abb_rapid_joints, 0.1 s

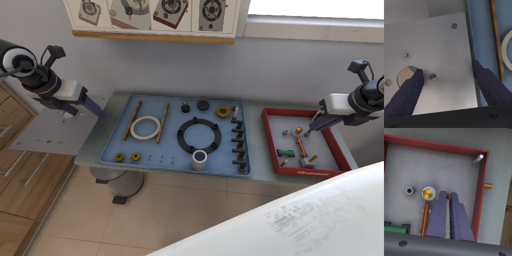R joints 26 115 -56 121 -99 42 -133, 330 -534 75, 28 -13 -95, -42 -91 0, 7. L joints 90 31 -98 73 -93 65 -163, 632 169 89, 28 -13 -95, -44 -90 0, 81. Torso joints 334. Base. Head -20 52. Camera 141 -26 516, 58 -21 -79, -34 -94 0
T_ROB_R: MoveAbsJ [26.3,115.0,-56.1,120.9,-98.8,42.2,-133.2], vmax, fine, tool0;
T_ROB_R: g_MoveTo 6.7;
T_ROB_L: MoveAbsJ [90.0,31.5,-98.2,73.3,-92.9,65.0,-162.6], vmax, fine, tool0;
T_ROB_L: g_MoveTo 81.5;
Set_torso [334.1];
Set_base [0.0,0.0,0.0];
Set_head [-20.0,51.9];

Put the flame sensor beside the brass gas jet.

T_ROB_R: MoveAbsJ [26.0,114.4,-56.5,120.5,-99.5,41.8,-132.9], vmax, fine, tool0;
T_ROB_R: g_MoveTo 4.9;
T_ROB_L: MoveAbsJ [90.3,31.2,-98.4,73.3,-93.2,65.4,-162.3], vmax, fine, tool0;
T_ROB_L: g_MoveTo 71.4;
Set_base [-0.1,0.0,0.0];
Set_head [-20.0,51.8];
